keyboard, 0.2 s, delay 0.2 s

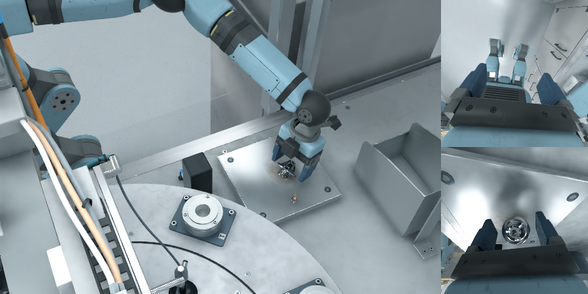R 182 1059 769, -15 98 -14, 70 1 -71, 72. L -266 669 1312, 0 100 0, 42 0 -91, 94. Camera 1928, 1 79 61, 100 -1 0

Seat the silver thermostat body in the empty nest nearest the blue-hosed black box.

R> x30
